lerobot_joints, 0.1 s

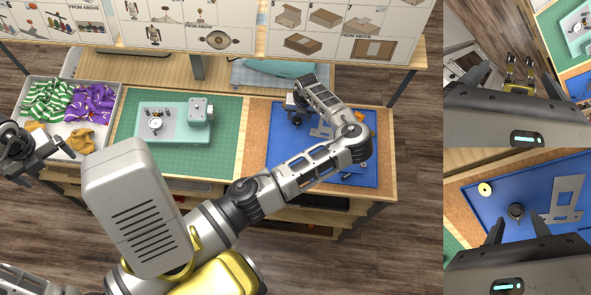R joints 58 106 -84 92 -81 64 -151, 243 -606 46, 1 0 -100, -71 -70 0, 54. L joints 126 29 -83 86 -57 114 -114, 386 118 422, 0 0 -100, 0 -100 0, 110. Torso joints 445. Base. Camera -152 -64 1236, 36 -20 -91, -60 -80 -7
{"right_j1.pos": 57.9, "right_j2.pos": 106.3, "right_j3.pos": -84.2, "right_j4.pos": 91.7, "right_j5.pos": -81.4, "right_j6.pos": 64.4, "right_j7.pos": -150.6, "right_grip.pos": 49, "left_j1.pos": 126.4, "left_j2.pos": 28.6, "left_j3.pos": -83.4, "left_j4.pos": 85.6, "left_j5.pos": -57.4, "left_j6.pos": 114.4, "left_j7.pos": -113.8, "left_grip.pos": 100, "t1.pos": 445.0, "forward.pos": 0.0, "left.pos": 0.0, "turn_left.pos": 0.0}

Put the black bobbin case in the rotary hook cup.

{"right_j1.pos": 57.7, "right_j2.pos": 105.1, "right_j3.pos": -84.8, "right_j4.pos": 89.8, "right_j5.pos": -80.5, "right_j6.pos": 64.2, "right_j7.pos": -151.7, "right_grip.pos": 49, "left_j1.pos": 126.4, "left_j2.pos": 28.5, "left_j3.pos": -83.4, "left_j4.pos": 85.5, "left_j5.pos": -57.4, "left_j6.pos": 114.4, "left_j7.pos": -113.8, "left_grip.pos": 100, "t1.pos": 445.0, "forward.pos": -0.2, "left.pos": 0.0, "turn_left.pos": 0.0}
